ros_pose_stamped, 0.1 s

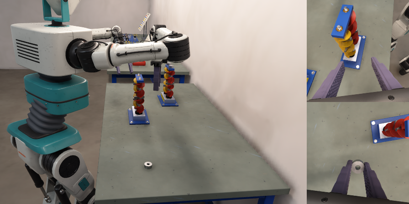R 398 -281 243, 0 0 -100, 88 47 0, 28. L 509 40 234, -25 -53 -81, -91 42 0, 67. Base. Camera -541 -990 629, 74 57 -37, 62 -78 5
right_pose: {position: {x: 0.3982, y: -0.2814, z: 0.2433}, orientation: {x: 0.512, y: 0.859, z: -0.002, w: 0.002}}
right_gripper: {position: 0.0282}
left_pose: {position: {x: 0.5089, y: 0.0402, z: 0.2341}, orientation: {x: 0.513, y: -0.801, z: 0.166, w: 0.261}}
left_gripper: {position: 0.0666}
base: {forward: 0.0000, left: 0.0000, turn_left: 0.000}

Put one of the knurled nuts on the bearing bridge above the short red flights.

right_pose: {position: {x: 0.4134, y: -0.2357, z: 0.2583}, orientation: {x: 0.512, y: 0.859, z: 0.002, w: 0.002}}
right_gripper: {position: 0.0185}
left_pose: {position: {x: 0.5088, y: 0.0403, z: 0.2340}, orientation: {x: 0.513, y: -0.801, z: 0.166, w: 0.261}}
base: {forward: -0.0001, left: -0.0001, turn_left: 0.000}
